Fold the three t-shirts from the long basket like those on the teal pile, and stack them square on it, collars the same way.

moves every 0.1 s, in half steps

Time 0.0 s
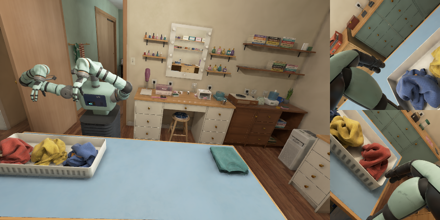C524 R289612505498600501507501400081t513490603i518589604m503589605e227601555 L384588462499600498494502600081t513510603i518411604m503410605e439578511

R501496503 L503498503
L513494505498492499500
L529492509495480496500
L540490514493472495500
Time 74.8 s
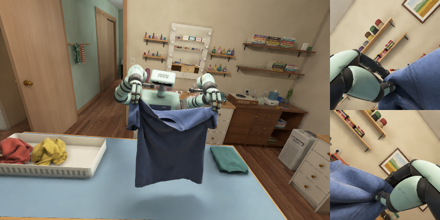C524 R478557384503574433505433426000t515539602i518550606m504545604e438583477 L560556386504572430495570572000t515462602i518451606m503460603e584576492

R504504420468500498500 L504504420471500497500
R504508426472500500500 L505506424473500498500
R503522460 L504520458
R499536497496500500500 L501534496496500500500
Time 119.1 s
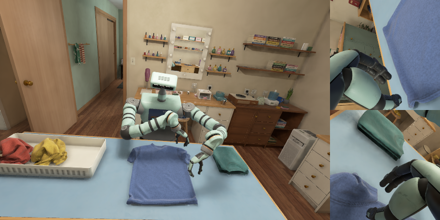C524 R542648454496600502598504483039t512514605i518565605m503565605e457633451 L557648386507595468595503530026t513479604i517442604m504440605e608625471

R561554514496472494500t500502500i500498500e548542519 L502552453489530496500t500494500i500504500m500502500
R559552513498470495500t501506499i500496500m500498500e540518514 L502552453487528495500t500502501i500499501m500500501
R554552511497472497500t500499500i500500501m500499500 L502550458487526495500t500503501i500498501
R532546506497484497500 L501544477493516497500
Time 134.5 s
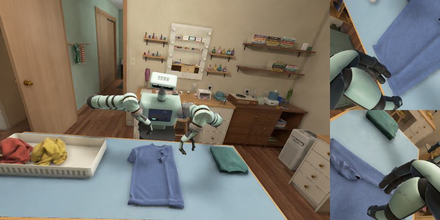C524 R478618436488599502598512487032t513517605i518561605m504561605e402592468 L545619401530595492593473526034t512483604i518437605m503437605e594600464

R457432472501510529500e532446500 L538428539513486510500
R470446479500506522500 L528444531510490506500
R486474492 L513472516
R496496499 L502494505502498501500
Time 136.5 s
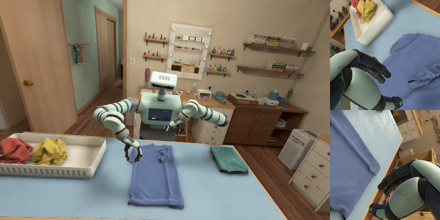C524 R472630387498595470600501498025t513521604i518557605m504559605e414607456 L526626441508600502598492516035t512484604i518437605m503437605e608605471

R503534482492498499500t500499500i500501500 L438534514500504504500
R504532491494498500500i500502500 L433536505500502504500
R501532492494498500500 L431538505500502504500
R501532492496498500500 L433538505499504504500
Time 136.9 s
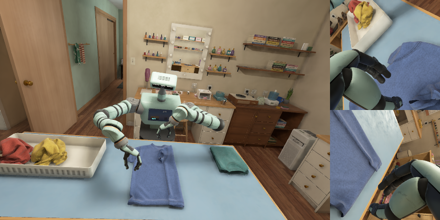C524 R472638383499594465600501500025t513521604i518559605m504559605e415612455 L511635443505600502599494513035t512484604i518437605m503437605e598611465

R503532493496496500500 L433538505499504504500
R505532493496496500500 L433538505499502504500
R505532493496498500500 L433538505499502504500
R505530493496498500500 L433538505499502504500
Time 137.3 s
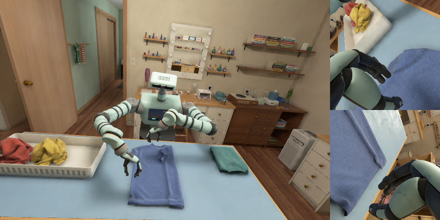C524 R473646381500593462600501503026t513521604i518559605m504559605e416616455 L496644444504600501599496511035t512484604i518437605m503437605e586616459

R503530493496498499500 L434538504499502504500
R503532493496498499500 L434538504499502504500
R505532493496496500500 L435540502498502506500
R505530493496496500500 L434540504498504506500
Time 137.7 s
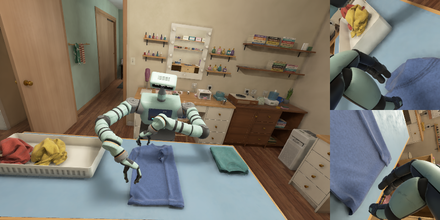C524 R473654378502592460600500505026t513521604i518559605m504559605e417621454 L481653444501600501600499509035t512484604i518437605m503437605e573623457

R505532493496498500500 L433540505
R503532493496498500500 L434538504499502504500
R503528493496498500500 L440534504
R503516497 L464520505499502504500
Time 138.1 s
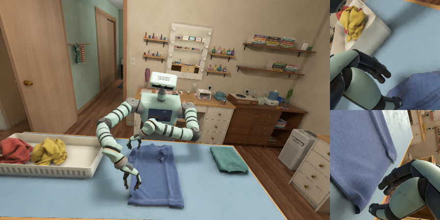C524 R474662376502590457600501507026t513521604i518559605m504559605e419626454 L466662445500600501600500507035t512484604i518437605m503437605e560629457

L490504503
hold
hold
hold
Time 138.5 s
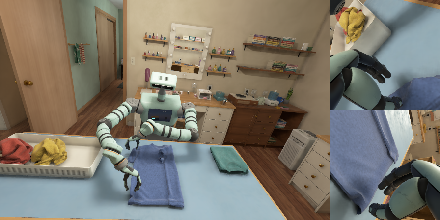C524 R474662375502590457600501507026t513521604i518559605m504559605e419626454 L464663445498600501600502506035t512484604i518437605m503437605e559630457

hold
L500498500
L501498498
hold
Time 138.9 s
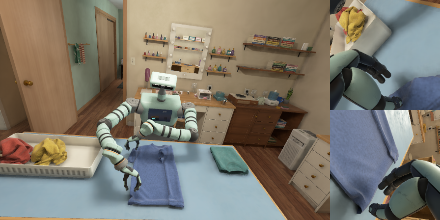C524 R474662375502590457600501507026t513521604i518559605m504559605e419626454 L464663445498600501600502506035t512484604i518437605m503437605e559630457

hold
hold
Le501492496
Le505460493
Le507436492
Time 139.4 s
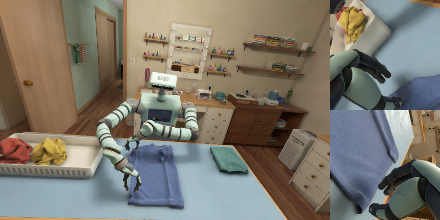C524 R474663375502590457600501507026t513521604i518559605m504559605e419627454 L464663445498600501600502506035t512484604i518437605m503437605e560626456

Le504428495
Re505496498 Le500436500
hold
hold
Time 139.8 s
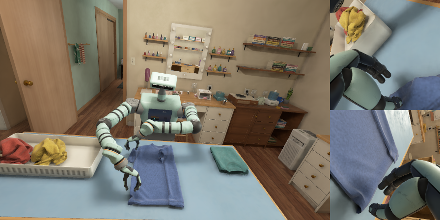C524 R474662375502590457600501507026t513521604i518559605m504559605e419625454 L464663445498600500600502506035t512484604i518437605m503437605e560612456

hold
hold
hold
R502514505 L503514503
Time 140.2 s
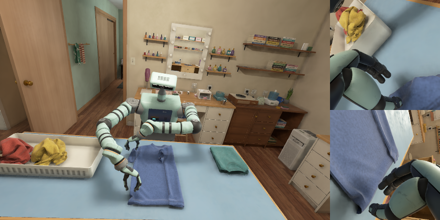C524 R474662375502590457600501507026t513521604i518559605m504559605e419626454 L464663444498600501600502506035t512484604i518437605m503437605e560613456

R502530505 L503530503
R501536503 L502536501
R502538501 L502536501
R501538503 L501538503
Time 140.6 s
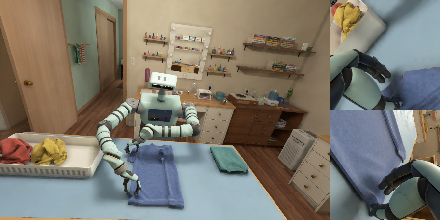C524 R474671375502590457600501507026t513521604i518559605m504559605e419630454 L464671444498600501600502506035t512484604i518437605m503437605e560618455

R500534504 L501534503
R500518504 L503518503
L503502503
Lt501501501
